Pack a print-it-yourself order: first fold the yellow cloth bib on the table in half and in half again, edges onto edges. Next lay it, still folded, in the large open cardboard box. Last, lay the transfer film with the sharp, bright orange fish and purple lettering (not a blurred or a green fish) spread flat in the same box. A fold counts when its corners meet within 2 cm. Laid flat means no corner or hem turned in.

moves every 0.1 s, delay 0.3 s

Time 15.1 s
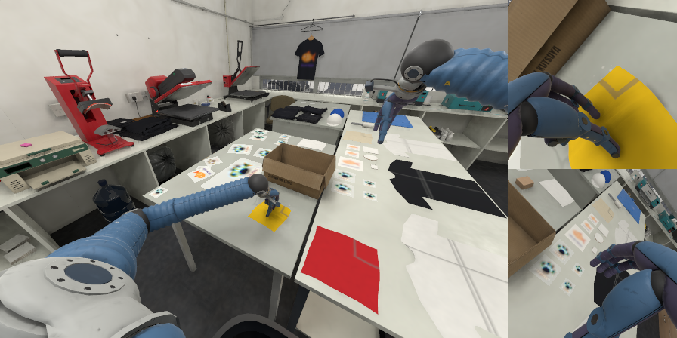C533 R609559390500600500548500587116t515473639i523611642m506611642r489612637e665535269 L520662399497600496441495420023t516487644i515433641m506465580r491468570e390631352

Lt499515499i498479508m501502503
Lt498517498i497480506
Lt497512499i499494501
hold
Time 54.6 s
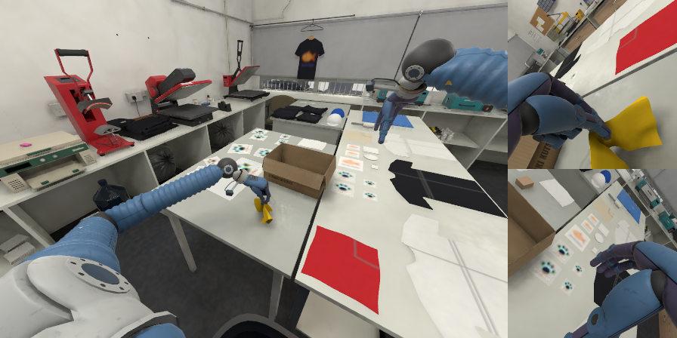C533 R610558390500600500548500587116t515473639i523611642m506611642r489612637e665535268 L509642392530595500405530502000t516464644i515450644m506464568r491464558e365622338

L478505492500500491500
L478504494499500491500e482501474
L479504496499500492500
L482503498500500493500
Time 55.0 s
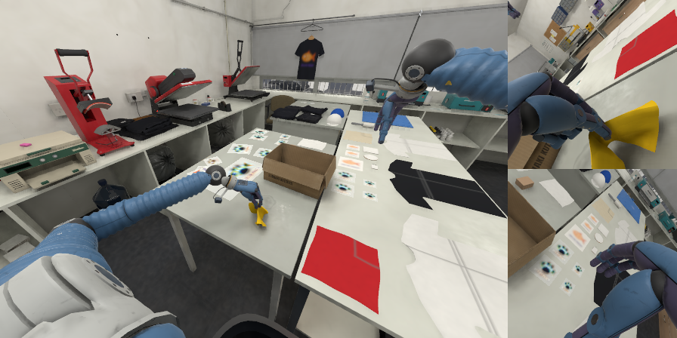C533 R610558390500600500548500587116t515473639i523611642m506611642r489612637e665535268 L501644388541591500409541502000t516464644i515450644m506464568r491464558e354620326

L490501498
hold
hold
R501499498
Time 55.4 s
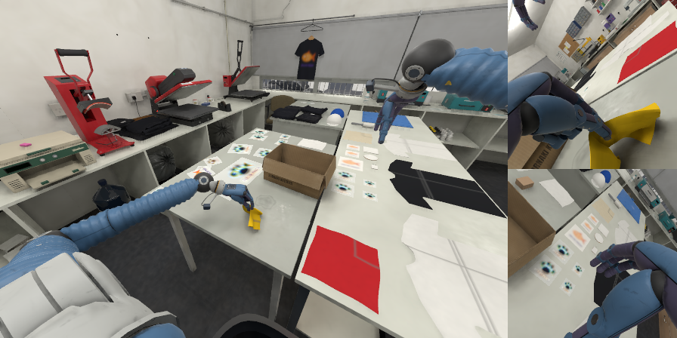C533 R610558390500600500548500588116t515473639i523611642m506611642r489612637e666535268 L493646387552586499414552501000t516464644i515450644m506464568r491464558e350622317

hold
hold
L497498500500501499500
L492496502500502498500
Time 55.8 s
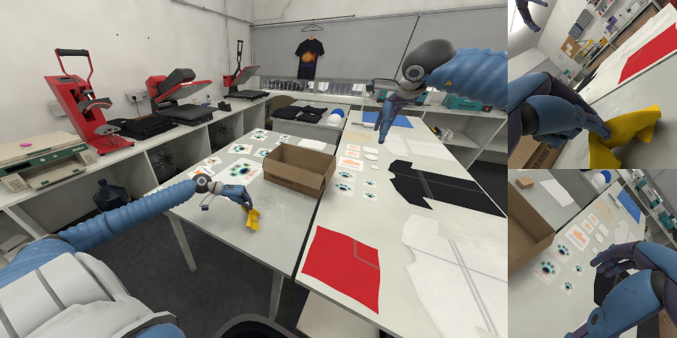C533 R610558390500600500548500588116t515473639i523611642m506611642r489612637e665535268 L493646387551586499414551501000t516464644i515450644m506464568r491464558e350622317

L487496505500503498500
L483497507500504498500
L480498509500504497500
L478500510500505496500e503510493
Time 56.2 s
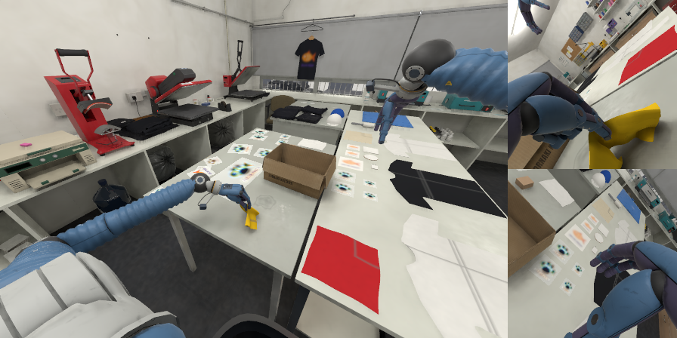C533 R610558390500600500548500587116t515473639i523611642m506611642r489612637e666535268 L490645388553585498415553503000t516464644i515450644m506464568r491464558e350624316

L477502509499505496500
L478503508499505496500
L481503507500504496500
L484503505500503497500
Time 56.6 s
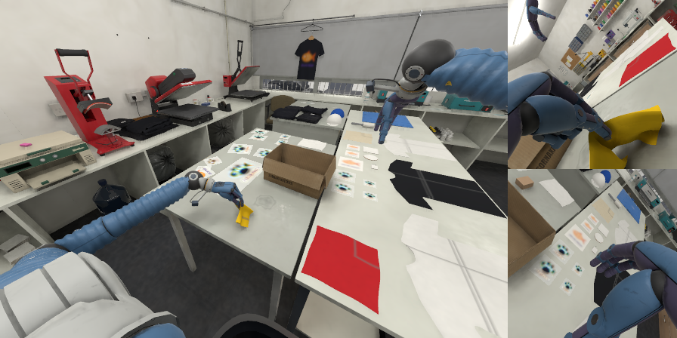C533 R610559390500600500548500587116t515473639i523611642m506611642r489612637e666535268 L481646393558582494419558509000t516464644i515450644m506464568r491464558e351628312

L489502502
L496500500500501500500
hold
hold
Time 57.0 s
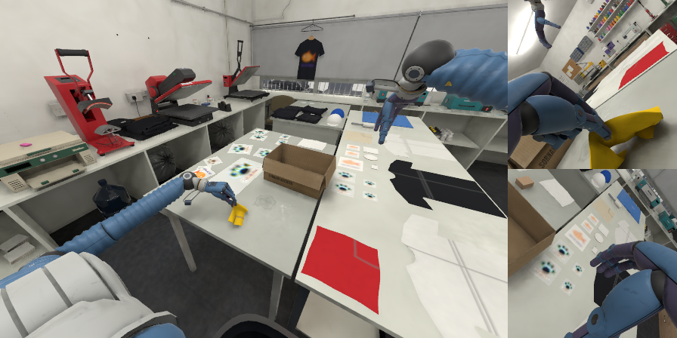C533 R610559390500600500548500587116t515473639i523611642m506611642r489612637e666535268 L474648395561579491422562512000t516464644i515450644m506464568r491464558e352631309

hold
L503492498500500503500
L506485497501500506500e494480514
L510480497502500509500e492471521
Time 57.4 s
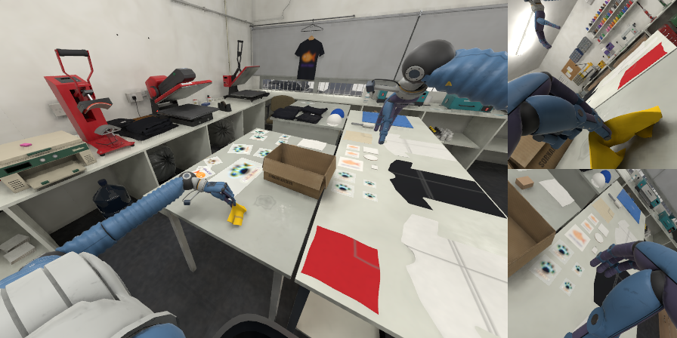C533 R610559390500600500548500587116t515473639i523611642m506611642r489612637e666535268 L474648395561579491422562512000t516464644i515450644m506464568r491464558e352631310

L513479497502500510500e493468524
L513481497501500510500
L510483497502500509500
L506488497502500507500
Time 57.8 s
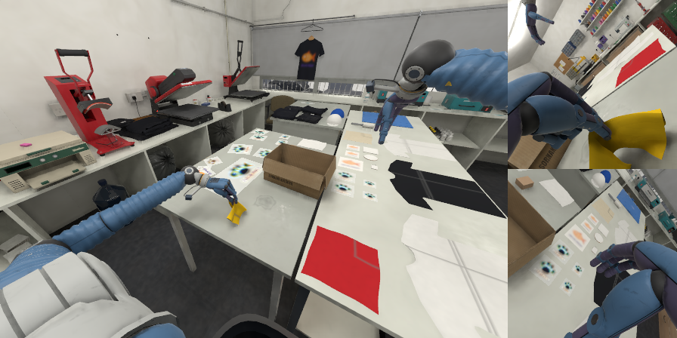C533 R610559390500600500548500587116t515473639i523611642m506611642r489612637e666535268 L477642395551586492415552514000t516464644i515450644m506464568r491464558e349620317

L504492497501500505500
hold
hold
L500498499
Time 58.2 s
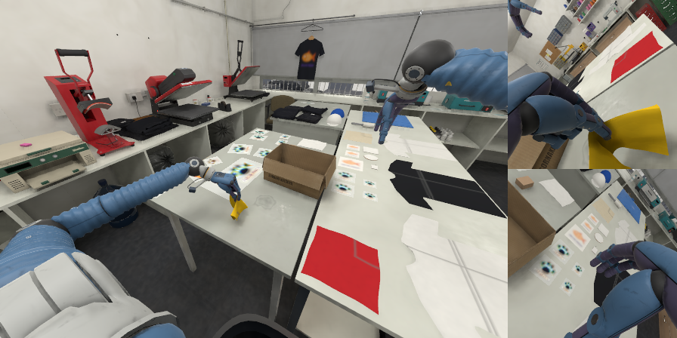C533 R610559390500600500548500587116t515473639i523611642m506611642r489612637e666535268 L480638394541591493410542514000t516464644i515450644m506464568r491464558e347611324

hold
hold
hold
hold
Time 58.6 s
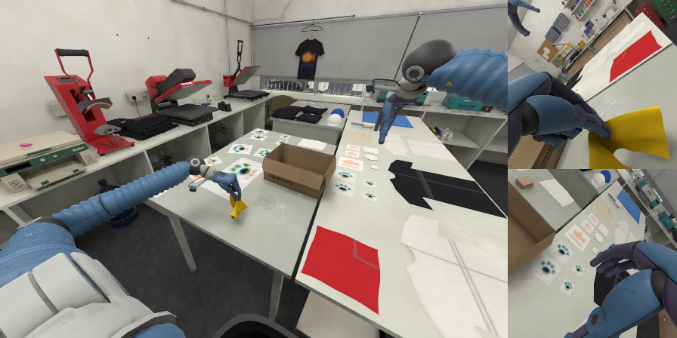C533 R610559390500600500548500587116t515473639i523611642m506611642r489612637e666535268 L480637394541591493410541514000t516464644i515450644m506464568r491464558e347610324

hold
hold
hold
Rm500499500
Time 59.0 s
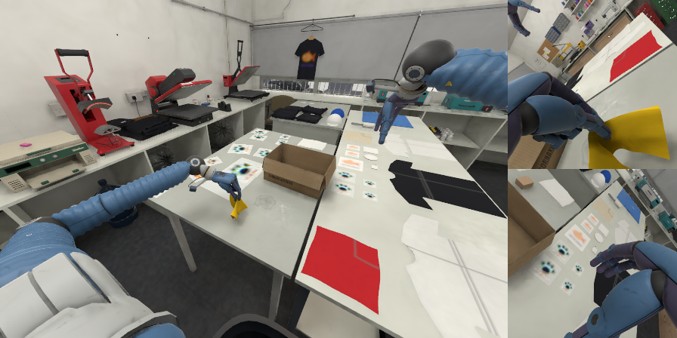C533 R610559390500600500548500587116t515473639i523611642m506611642r489612637e666535268 L480637394541591493410541514000t516464644i515450644m506464568r491464558e347610324

Ri498500500m499485500r500492501
Ri495500500m498451486r499460496
Ri493500500m500434459r500427466
Rm502447447r502435445
Ri497500500m503475458r501468443
Rm501493480r500493468
Rm500498492r501499488
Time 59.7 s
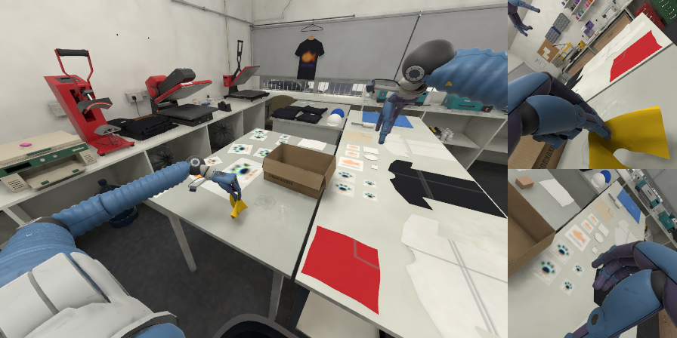C533 R610559390500600500548500587091t515473639i517611642m505548613r490548617e666535268 L480637394541591493410541514000t516464644i515450644m506464568r491464558e347610324

Rr501500496
R495501497501500501500t500503501i500497500r501500498 L502498498500498501500
R485507495503500503500t500506502i500493500 L504497498499494500500
R474513492504500505500t500509502i500491500 L507496497497489499500
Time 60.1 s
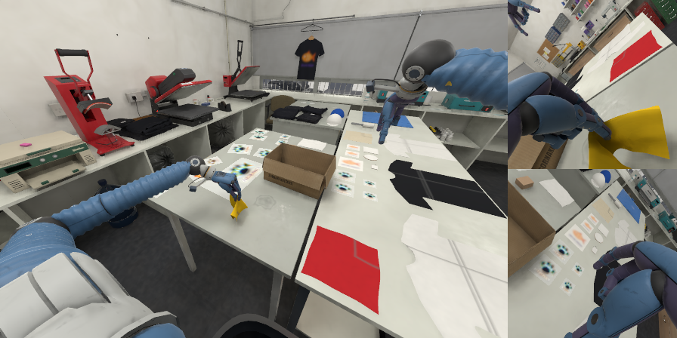C533 R610559390500600500548500587084t515473639i515611642m507534582r491531572e666535268 L480637394541591493410541514000t516464644i515450644m506464568r491464558e347610324

R465518489506499506500t500511502i500490500 L510495497496485499500
R459522488507499507500t500510503i500490500 L511495496495482499500e491483498
R457524487507499508500t500510501i500489500 L512495496495481499500
R457523487507499508500t500511500i500490500 L512495496495482499500
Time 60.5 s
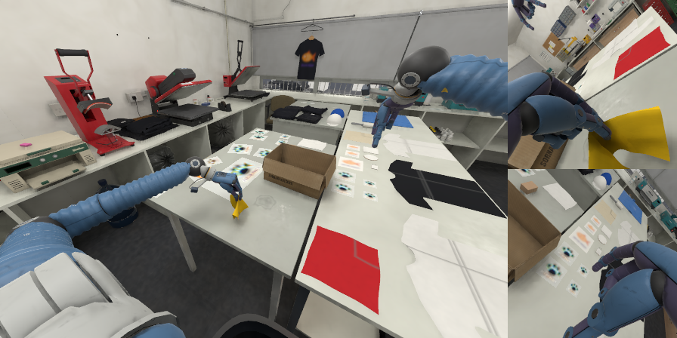C533 R602563388495600504548499587073t515480641i515602642m507534581r491531570e667539268 L482637394542591495409542502000t516464644i515450644m506464568r491464558e345607323

R458523488507499508500t500511499i500490500 L512494497496482499500
R458524488506499508500i500490500 L512494497496481499500
R457524488506499508500t500503500i500489500 L512495496495482498500
R457525487507499508500i500489500 L512495495495482498500e502505501
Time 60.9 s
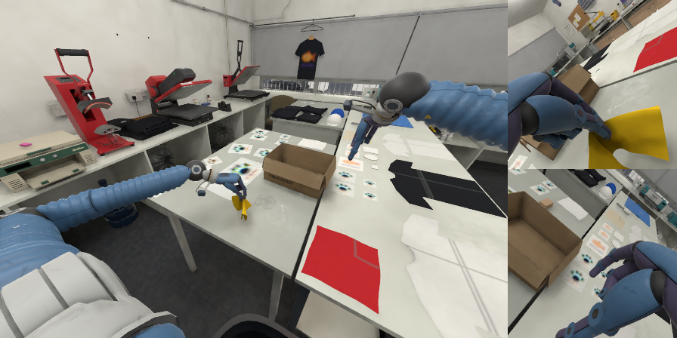C533 R583573384485598514548495588051t515495643i515589642m507534581r491531570e667548270 L487635393543590499413542475000t516464644i515450644m506464568r491464558e341594324

R457525487507499508500t500504498i500489500 L512495495495482498500e509542493
R457524487507499508500t500505500i500495500 L512494496496481499500e514564488
R457523488507499508500t500508501i500496500 L512495497496481499500e522570489
R458524488506500508500t500509501 L513494497495481499500
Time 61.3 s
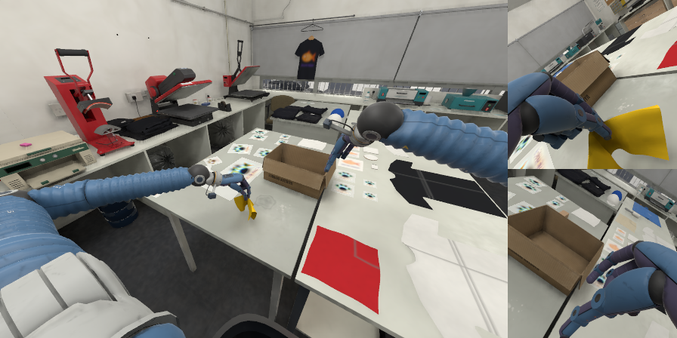C533 R564584380473594523547492588040t515499643i515574642m507534581r491531570e665558274 L492634393544590505424540450000t516464644i515450644m506464568r491464558e342594325

R458525488506500508500t499506501i500499500 L513494497495481499500
R458526490507499508500t499507501i500492498m500500499r500500499 L512494497496483499500
R459528494506499507500t499501500i499500500m500499500r501500500 L509496497497488499500
R462532499505499505500t499503500i500502500m500499500r500500501 L506497497498492500500
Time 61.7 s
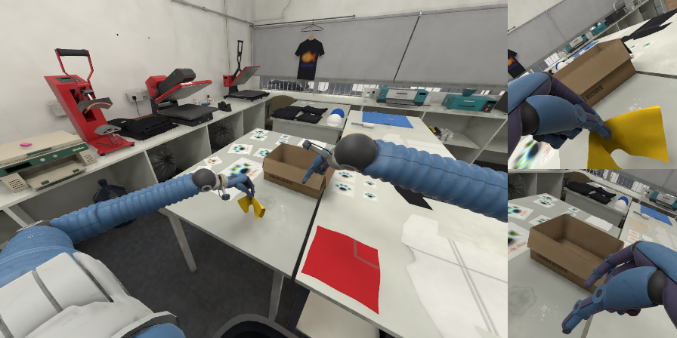C533 R545595376463587532548489587029t516507644i515569642m506535581r491531570e660571280 L498632392544589510441537428000t517464644i515450644m506464568r491464558e352621321

R465535505504500504500t499504501i500499500m500499500r500500501
R472534508t500515501i502487496m500499496r500501497
R482526509501500501500t499501500i500501501m500499500r500500499
R491516506t499500499r500500501
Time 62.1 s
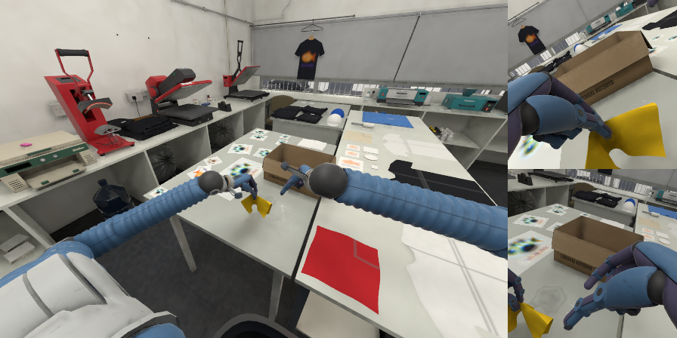C533 R527608375455581538548486587027t516510644i515568642m506535580r492531571e651586287 L501631392543589513455534418000t517464644i515450644m506464568r491464558e359631321

R496505502i499509502
R500500499r500500501
Rt499501500
hold
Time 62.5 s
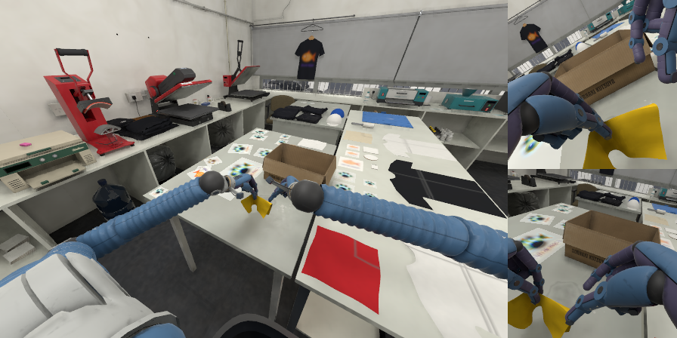C533 R520618379454580539548486587023t516513644i515568642m506535580r492532570e647591290 L501631392543589513455534418000t517464644i515450644m506464568r491464558e359631321

R500498499
hold
R500497498
R501496498
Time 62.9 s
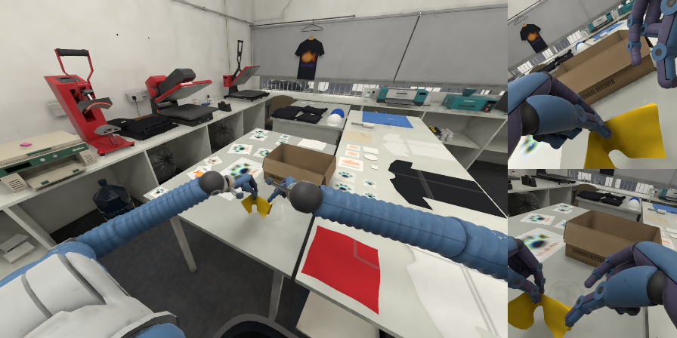C533 R520618379454580539548486587024t516513644i515569642m506535580r491532571e647592290 L501631392543589513455534418000t517464644i515450644m506464568r491464558e359631321

hold
hold
hold
R497507501500501500500t499503500i500497500
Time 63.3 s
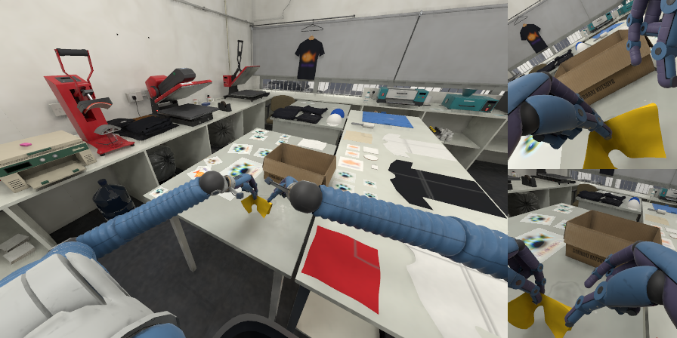C533 R520618379454580539548486586024t516513644i515569642m506535580r491532571e647591290 L501631392543589513455534418000t517464644i515450644m506464568r491464558e359631321

R493516504500502500500t499505500i500495500
R490525507500503500500t499505500
R488528509500504500500t499505500i500496500
R490524508501504500500i500497499
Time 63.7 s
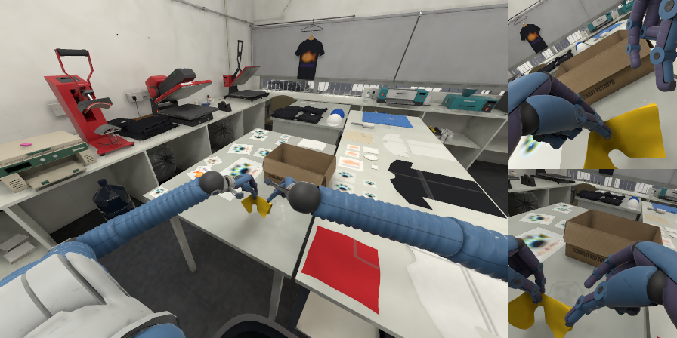C533 R519621380455580539549486586021t516514644i515566642m506535580r491532571e645594291 L501631392543589513455534418000t517464644i515450644m506464568r491464558e359631321

R493516504501503500500t499513501i501488497m501499498r500500497
R497507501t499503500i500500501m500499501r500500499
Rt499507500i500495499m500499500r500500499
Rt498497499i499506501m500499501r500500502
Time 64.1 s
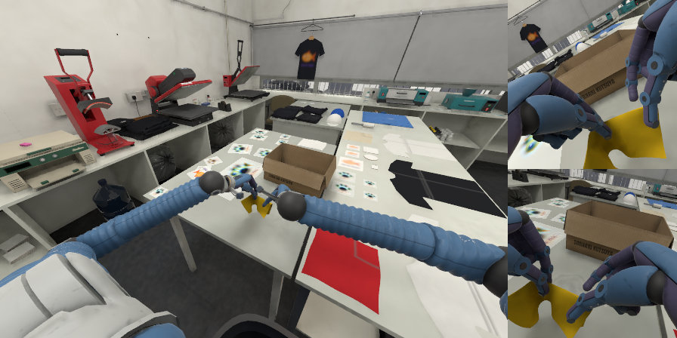C533 R515632383457580542554486583013t516520645i515560641m506536579r491532570e639601293 L501631392543589513455534418000t517464644i515450644m506464568r491464558e359631321

hold
Rr500500501
hold
Rt499501500
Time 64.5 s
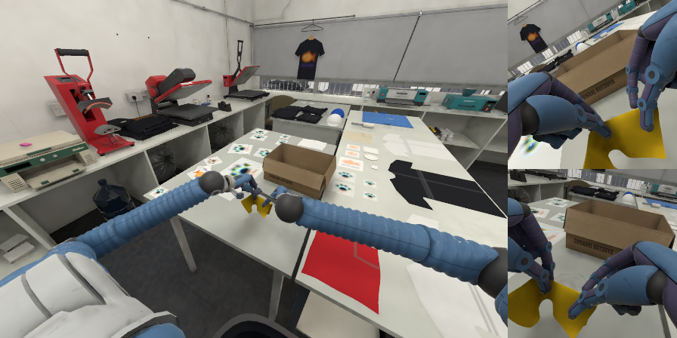C533 R514632384457580542554486583014t516520645i515562642m506536580r491532571e639601294 L501631392543589513455534418000t517464644i515450644m506464568r491464558e359631321

Rt499505500i500496501
hold
Rt499505500i500495500
Rt498505500i500493500
hold
